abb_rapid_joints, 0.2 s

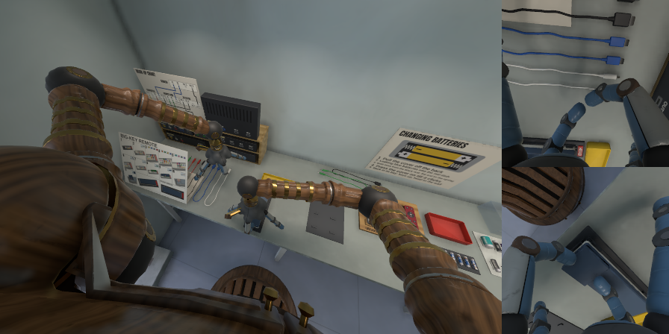R joints 10 60 -103 111 59 -96 104, 399 116 44, 0 -10 -99, 100 1 0, 47, tips 0 -33 164, 132 0 168, 0 33 164, -132 0 169. L joints 57 99 -127 108 87 -52 -81, 594 382 78, -1 0 -100, 64 77 -1, 7, tips 0 13 163, 146 0 158, 0 -13 163, -146 0 158. Torso joints 401. Base. Head 20 52. Camera 108 29 839, 58 21 -79, 34 -94 0
T_ROB_R: MoveAbsJ [9.7,60.4,-102.8,111.1,59.3,-95.5,104.5], vmax, fine, tool0;
T_ROB_R: g_MoveTo 46.9;
T_ROB_R: Set_thumb [0.0,-33.0,163.6];
T_ROB_R: Set_index [132.0,0.1,168.5];
T_ROB_R: Set_middle [0.1,33.5,163.7];
T_ROB_R: Set_ring [-132.1,0.1,168.8];
T_ROB_L: MoveAbsJ [57.2,98.7,-127.4,108.2,86.9,-52.0,-81.0], vmax, fine, tool0;
T_ROB_L: g_MoveTo 6.8;
T_ROB_L: Set_thumb [0.0,12.9,162.7];
T_ROB_L: Set_index [145.7,0.0,157.5];
T_ROB_L: Set_middle [-0.3,-13.5,162.9];
T_ROB_L: Set_ring [-145.8,0.0,157.8];
Set_torso [401.0];
Set_base [0.0,0.0,0.0];
Set_head [20.0,51.6];

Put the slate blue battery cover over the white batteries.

T_ROB_R: MoveAbsJ [9.8,60.3,-102.9,111.0,59.1,-95.4,104.3], vmax, fine, tool0;
T_ROB_R: g_MoveTo 44.2;
T_ROB_R: Set_thumb [0.0,-31.9,163.0];
T_ROB_R: Set_index [132.2,0.1,168.1];
T_ROB_R: Set_middle [0.2,31.7,163.8];
T_ROB_R: Set_ring [-137.8,0.1,163.9];
T_ROB_L: g_MoveTo 6.9;
T_ROB_L: Set_thumb [0.0,13.0,162.7];
T_ROB_L: Set_index [145.6,0.0,157.7];
T_ROB_L: Set_middle [-0.3,-13.6,162.9];
T_ROB_L: Set_ring [-144.9,0.0,158.4];
Set_head [19.9,51.6];
